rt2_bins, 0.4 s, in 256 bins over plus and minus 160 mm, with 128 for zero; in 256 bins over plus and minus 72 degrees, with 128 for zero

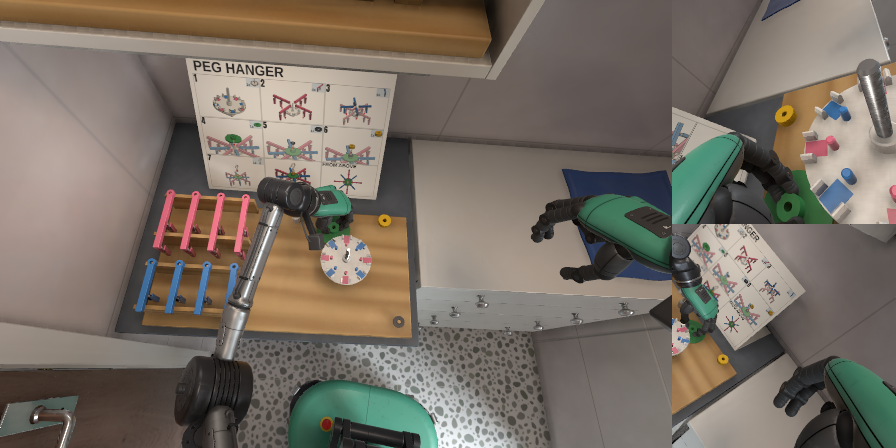R 451 -69 348, -1 -1 -100, 87 50 -1, 40, tips 15 19 124, 23 74 125, 7 74 125, -10 41 66, -22 39 60. L 556 235 42, -7 -3 -100, -62 78 1, 18, tips 15 -28 124, 23 -60 125, 6 -62 124, -10 -40 61, -21 -39 54. Base. Camera 257 215 747, 40 2 -92, 18 -98 6

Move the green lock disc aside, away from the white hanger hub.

0 128 128 128 128 128 128 149 128 128 128 128 128 128 128 128 128 128 128 128 128 128 128 128 128 138 128 128 128 248 128 128 128 128 128 128 128 128 128 128 127 126 127 127 126 128 128 128
